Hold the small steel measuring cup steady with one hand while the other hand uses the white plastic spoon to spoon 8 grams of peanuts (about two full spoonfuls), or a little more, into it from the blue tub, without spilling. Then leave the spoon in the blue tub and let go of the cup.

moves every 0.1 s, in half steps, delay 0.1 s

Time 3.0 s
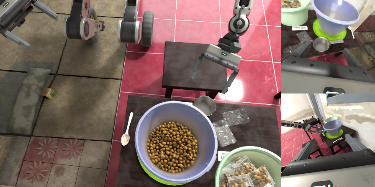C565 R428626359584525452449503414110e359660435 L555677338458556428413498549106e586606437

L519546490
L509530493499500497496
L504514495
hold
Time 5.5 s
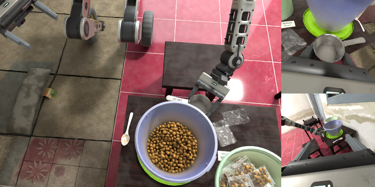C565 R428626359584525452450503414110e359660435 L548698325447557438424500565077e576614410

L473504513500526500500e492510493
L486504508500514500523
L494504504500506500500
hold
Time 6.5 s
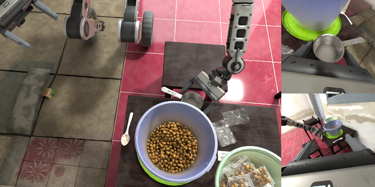C565 R428626359584525452450503414110e359660435 L542698329435557451440500580100e575615407

L533450530502498501494
L528436539506496500500e536466568
L515426544509494499489e537466586
L497418546513490499500e531472592
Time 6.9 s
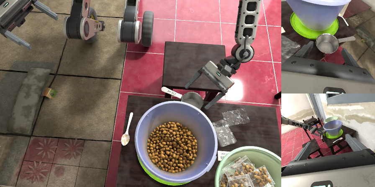C565 R428626359584525452450503414110e359660435 L548688335436558451438498579094e581609417

L476420544518490498493e522484586
L456438534519490497500
L435462524517490496494
L415486509512492496500
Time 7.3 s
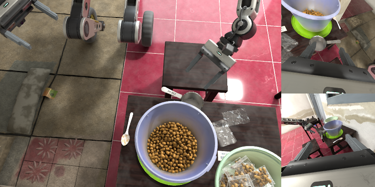C565 R428626359584525452450503414110e359660435 L543671344441565453432491573076e586605435

L401502500512494496495
L394510497512496496500
L392512496510494495495e485494430
L392514496510494495500e476488418
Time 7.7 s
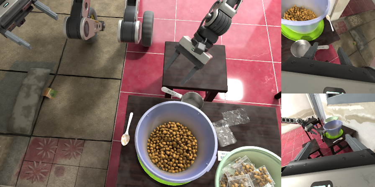C565 R428626359584525452450503414110e359660435 L523670345445571456429487569065e585605428

L395512493510494495495e466488411
L404518486509490495500e459492409
L415522475504484495495
L437530454500476494500
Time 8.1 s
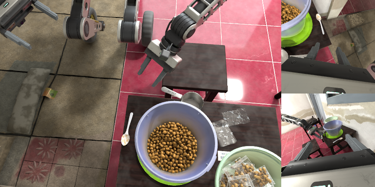C565 R428626359584525452449503414110e359660435 L500674344450576459425486564055e577603409

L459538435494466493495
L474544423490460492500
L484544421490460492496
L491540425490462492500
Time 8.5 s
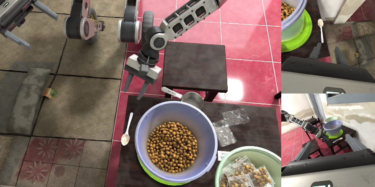C565 R428626359584525452449503414110e359660435 L489682331465577447412492546045e565610393

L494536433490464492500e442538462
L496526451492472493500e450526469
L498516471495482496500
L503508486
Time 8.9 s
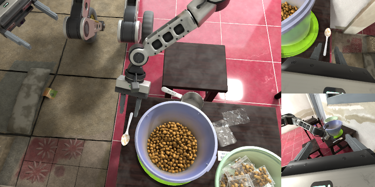C565 R428626359584525452449503414110e359660435 L486689317484575436403499524041e552618385

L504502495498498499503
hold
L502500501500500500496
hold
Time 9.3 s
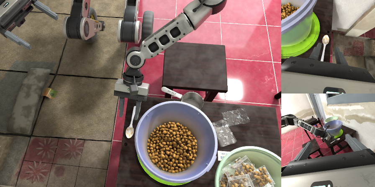C565 R428626359584525452449503414110e359660435 L486690315486574434402500520044e551620384

hold
L505508504
L509520510500500500494
L514532514
